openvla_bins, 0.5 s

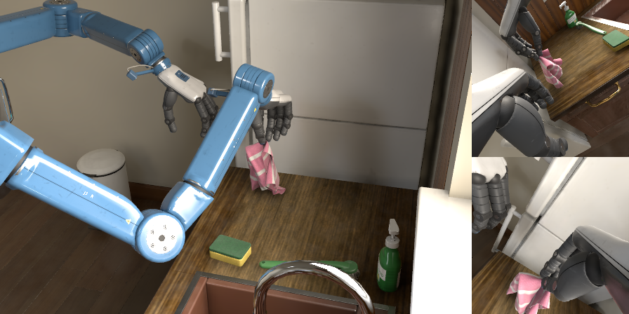R 77 -62 1655, 7 80 60, 29 -59 75, 0, tips 19 54 176, 31 70 178, 5 69 177, -18 70 173, -39 73 155. L -144 -86 1761, 4 86 52, -95 -13 28, 80, tips 22 -16 176, 29 -117 178, 6 -117 178, -17 -118 173, -39 -120 155. Camera 1001, -4 -86 -52

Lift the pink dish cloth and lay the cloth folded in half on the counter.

114 98 88 139 130 125 0 128 128 128 128 128 128 128 128 128 128 128 128 128 128 128 128 128 128 128 128 128 151 128 128 128 128 128 128 128 128 128 128 128 128 128 128 128
